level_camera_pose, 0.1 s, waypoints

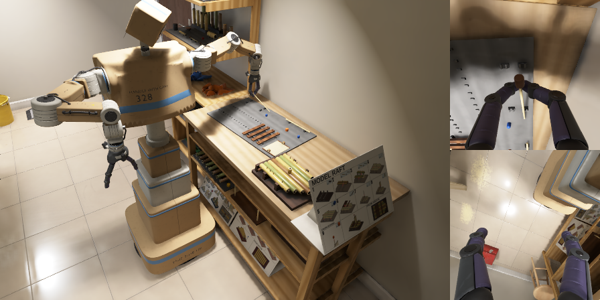R -429 867 967, -6 100 1, 60 3 80, 126, tips 0 -74 146, 0 74 147. L 202 945 1874, 3 100 -4, 79 0 62, 0, tips 0 0 142, 0 -7 146. Base. Camera 1010, 0 60 80, 100 -1 0
R393717492494600501560503580126t500500500i500500500 L551736719503600496579500562000t500500500i500500500 B500500500

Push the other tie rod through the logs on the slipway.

R392717492495600501559503580126 L550736719503600496579500562000t500479486i500539470
